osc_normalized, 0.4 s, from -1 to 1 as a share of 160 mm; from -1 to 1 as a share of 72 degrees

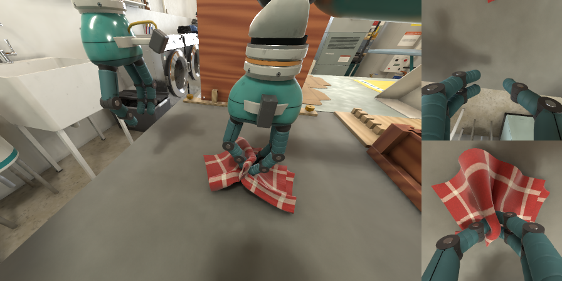R 375 -46 54, 0 0 -100, -13 -99 0, 0, tips 0 -8 146, 12 6 147, -12 8 148. L 436 173 112, 0 0 -100, -100 8 0, 31, tips 0 25 146, 12 -23 146, -12 -24 147. Base. Head 5 38. Camera 194 7 240, 79 7 -62, 9 -100 0

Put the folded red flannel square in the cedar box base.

[0.012, -0.004, 0.095, 0.000, 0.000, 0.000, 0.99, 0.000, 0.000, 0.000, 0.000, 0.000, 0.000, 0.000, 0.000, 0.000, 0.000, 0.000, 0.000, 0.000, 0.000, 0.000, 0.51, 0.000, 0.000, 0.000, 0.000, 0.000, 0.000, 0.000, 0.000, 0.000, 0.000, 0.000, 0.000, 0.000, 0.000]
